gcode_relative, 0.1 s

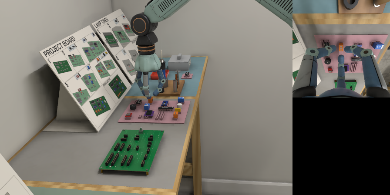R 532 -187 894, 0 0 -100, -79 61 0, 24, tips 0 -23 145, 15 9 145, -16 9 144. Camera 397 1049 1354, 11 -93 -36, -99 -9 -8

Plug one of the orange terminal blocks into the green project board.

G91 G1 X0.0 Y0.0 Z0.0 A0.0 B0.0 C0.0 S20.7
M100 (thumb) 0.0 -7.4 3.8
M100 (index) 12.6 6.3 5.2
M100 (middle) -11.6 6.3 5.2
